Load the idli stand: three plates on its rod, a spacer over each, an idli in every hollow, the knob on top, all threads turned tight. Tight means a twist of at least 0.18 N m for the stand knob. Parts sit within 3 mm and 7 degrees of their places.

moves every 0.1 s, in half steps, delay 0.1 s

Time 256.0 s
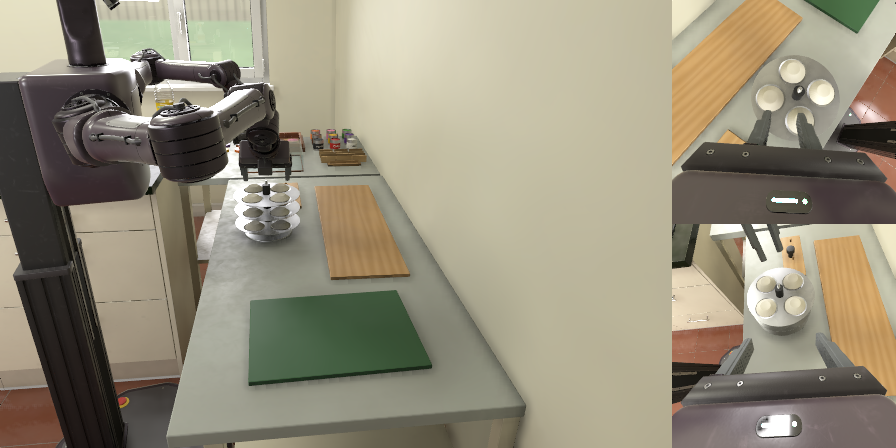C525 R457600533490574566599501514090e445545414 L447610591534584457422499437040e352548645

R522508477506482499500 L515544597523488522500
R507500489502490500500 L513550591524488519500
R500498496 L510556589525490521500
L510558589523490522504
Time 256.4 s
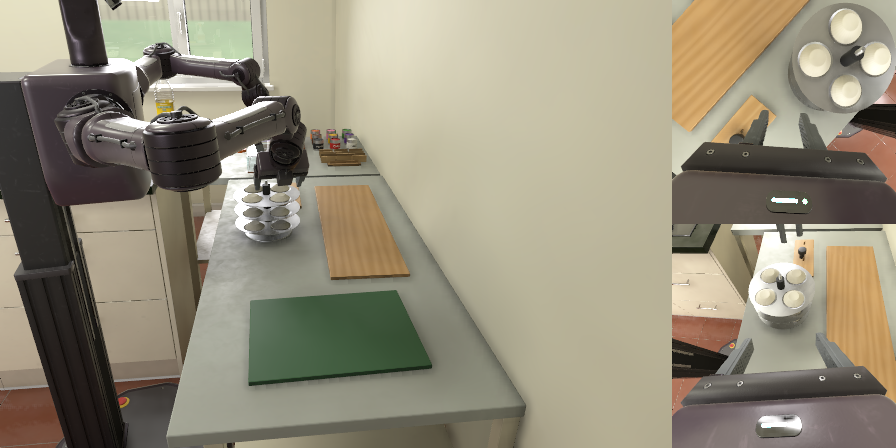C525 R463602528480571568596500528090e444547412 L451619612522594474428497431043e363544645

L512556589522490520500
R498500498 L514554587522490520500e572492481
L511550581520490518500e574494477
L510546569518492514500
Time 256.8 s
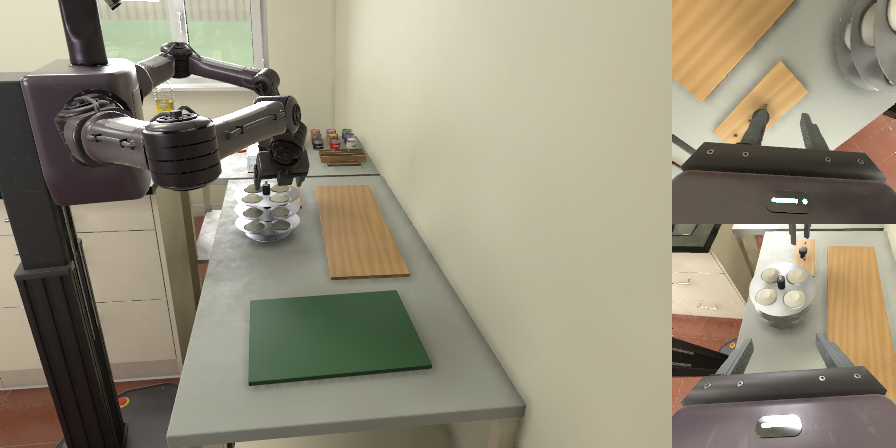C525 R463602528480571567596500528090e444547412 L454631632507599491434498425047e377542642

L505540542513496509500
L500536516506498503503
L498524502
L498512500
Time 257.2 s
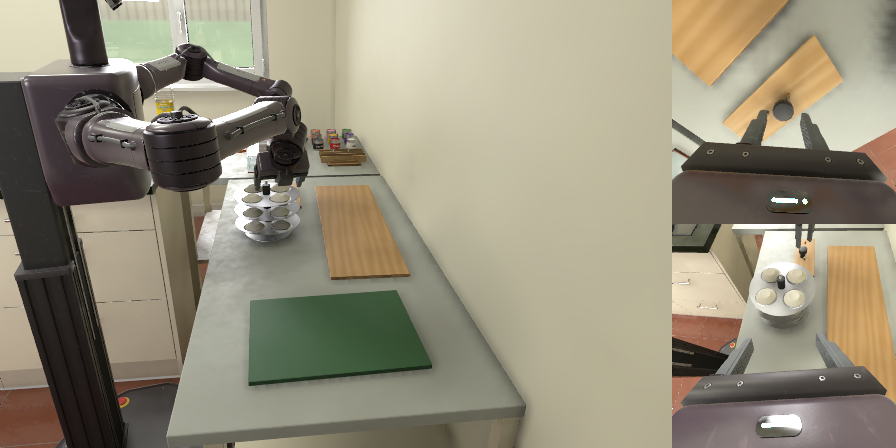C525 R463602528480571567596500528090e444547412 L455641642500600499437500423047e386544639

L498506498
hold
hold
L500498498
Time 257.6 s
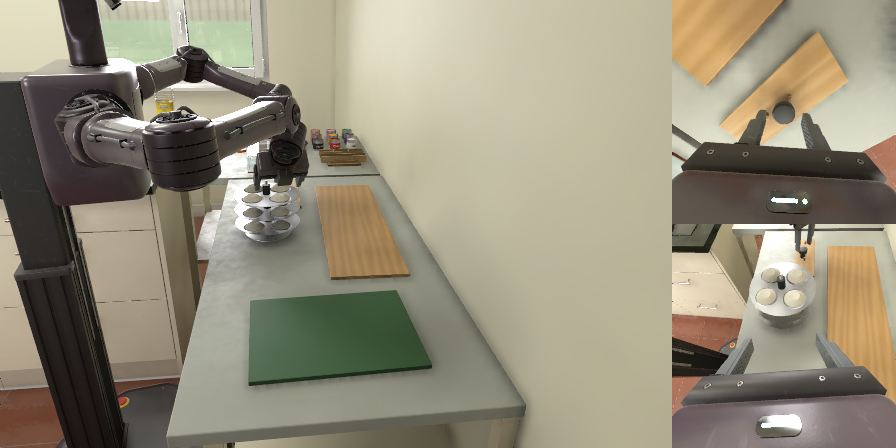C525 R463602528480571567596500528090e444547412 L455643642500600500437500422050e386545639

hold
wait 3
L498502498
L498508498
L498520498
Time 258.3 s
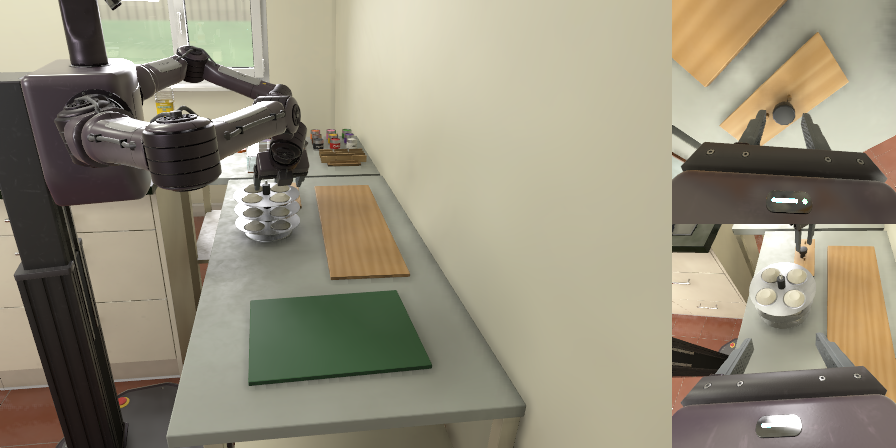C525 R463602528480571567596500528090e444547412 L455644642500600500437500422050e386545639

L498528500
L498524500
L498512498
hold
